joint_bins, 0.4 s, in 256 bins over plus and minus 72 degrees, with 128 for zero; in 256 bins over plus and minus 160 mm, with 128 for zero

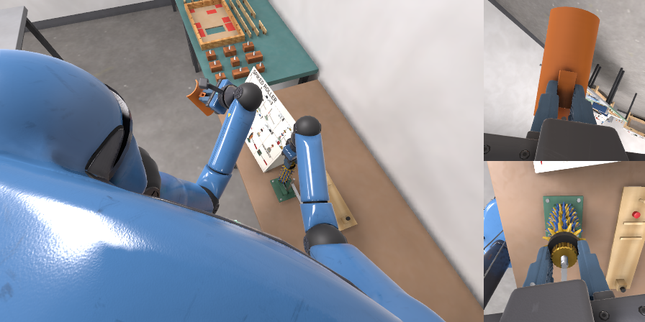R joints -33 25 79 0 -104 -28, 501 57 1009, 0 0 -100, 87 -49 0, 32. L joints 2 8 121 -57 -103 -106, 470 408 1200, 14 82 -56, -95 -5 -32, 17. Torso joints 842. Base. Camera 85 33 1747, 39 23 -89, 51 -86 0

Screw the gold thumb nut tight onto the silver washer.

128 128 128 128 128 128 66 128 128 128 128 128 128 26 128 128 128 128
